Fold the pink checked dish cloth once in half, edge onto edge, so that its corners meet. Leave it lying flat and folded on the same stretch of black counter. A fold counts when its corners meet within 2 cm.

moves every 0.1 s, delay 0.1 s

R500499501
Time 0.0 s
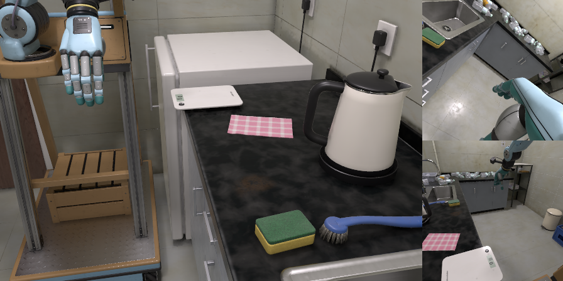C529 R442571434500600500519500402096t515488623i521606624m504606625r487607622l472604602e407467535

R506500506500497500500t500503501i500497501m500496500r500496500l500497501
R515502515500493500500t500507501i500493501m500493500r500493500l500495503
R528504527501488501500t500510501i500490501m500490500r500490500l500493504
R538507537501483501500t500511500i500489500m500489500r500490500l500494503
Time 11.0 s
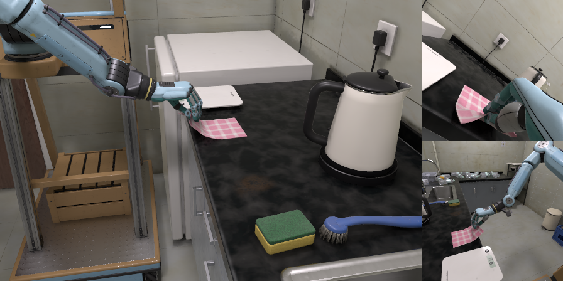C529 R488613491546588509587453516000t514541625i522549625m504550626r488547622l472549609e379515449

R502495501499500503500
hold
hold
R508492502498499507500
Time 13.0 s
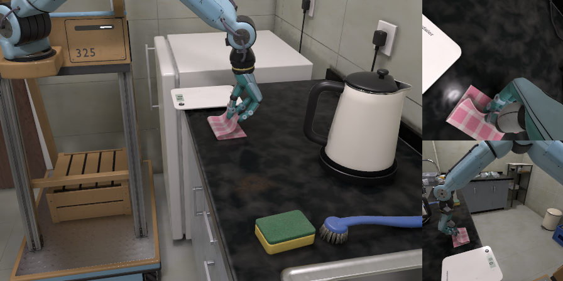C529 R514618498446583486581556521000t514542624i523549625m504550626r488547622l472549609e439505501

hold
hold
R499499501
hold
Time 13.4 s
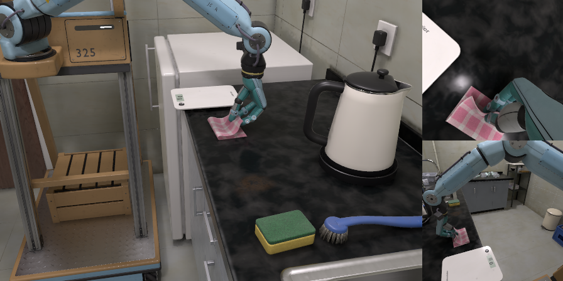C529 R515620498438577484574564520000t514542624i523549625m504550626r488547622l472549609e446514505

Rt503518493
Rt502511495i498496498m500499498r499506500l499505501
R500499500500501500500t501494499i499510501m500512500r499513501l498515502
Rt501482500i499519501m500519500r500522500l500522501
R501498501t502479501i499521500m501517500r500516500l501517500
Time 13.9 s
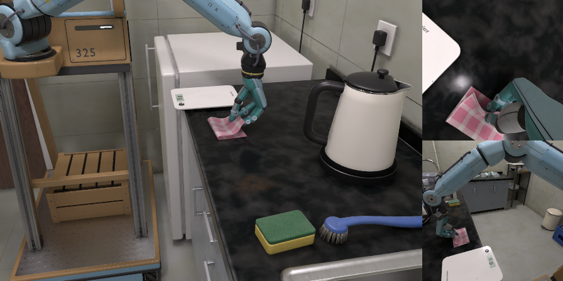C529 R515620498438577484574564519000t513541624i522551626m503552625r487552622l471554610e446514505

R504497502t501483501i499516500m501513500r501508499
R508496503t500493500i499507499m500506499r501507499l501506499
R512492504500500498500m500503500
R515487505500500497500i500500499r500505500
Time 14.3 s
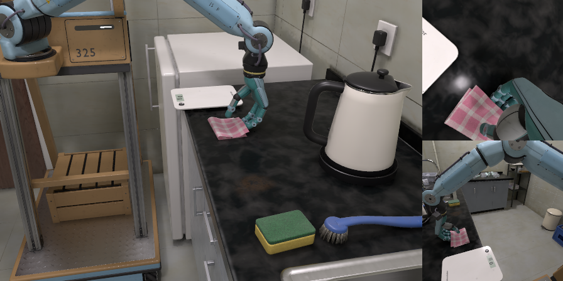C529 R517620498438577484574564519035t515521625i521572626m504571625r487568622l472572610e447515505

R516478505501500495500
R514470505502500494500
R510459503502500492500
R504451502502500490500
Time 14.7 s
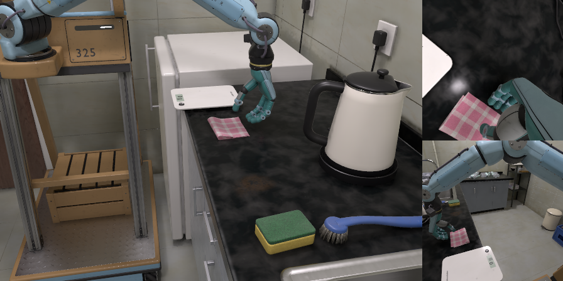C529 R522614500441580485577561520036t515521624i521572625m504572626r488573622l473575609e447514506

R499446501502500489500
R495447500502500490500
R494456500502500493500
R495467499502500496500
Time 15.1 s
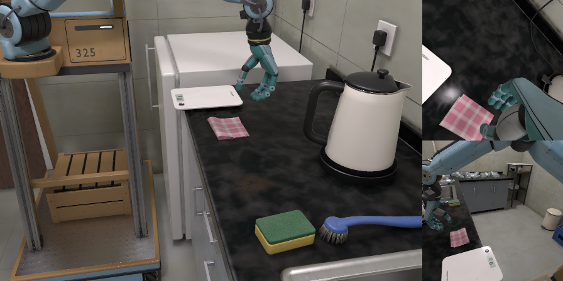C529 R524597500451586487584550521036t515521624i521572625m504572626r488573622l473575609e439502505

R496481500501500498500
R498490500
hold
hold
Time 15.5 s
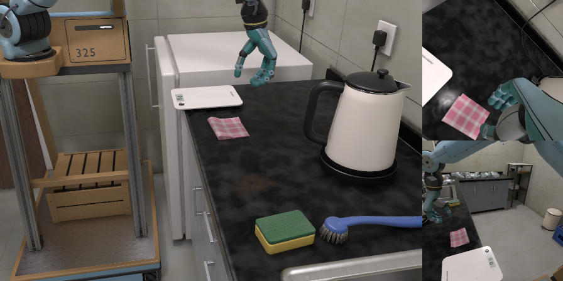C529 R523589500455588488586547522036t515521624i521572625m504572626r488573622l473575609e434497505

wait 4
R498498501
hold
hold
hold
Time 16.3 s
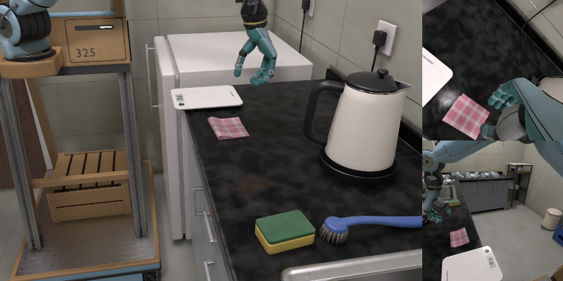C529 R522589500455588488586547522036t515521624i521572625m504572626r488573622l473575609e434497505

R499499500
hold
hold
hold
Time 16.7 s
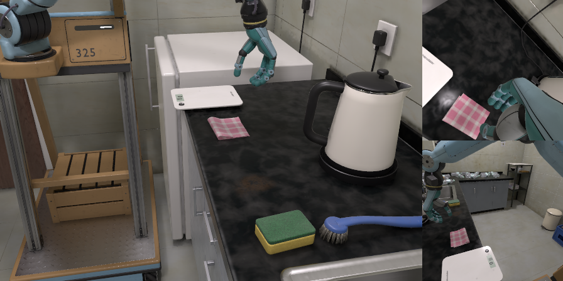C529 R522589500455588488586547522036t515521624i521572625m504572626r488573622l473575609e434497505

hold
hold
hold
hold
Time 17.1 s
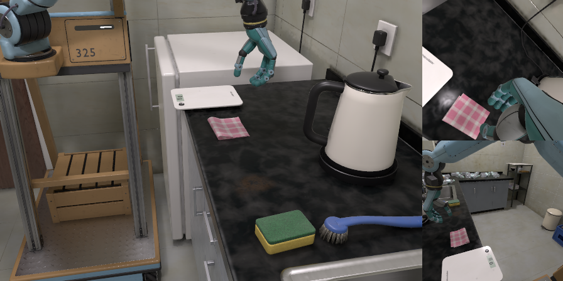C529 R522589500455588488586547522036t515521624i521572625m504572626r488573622l473575609e434497505

done
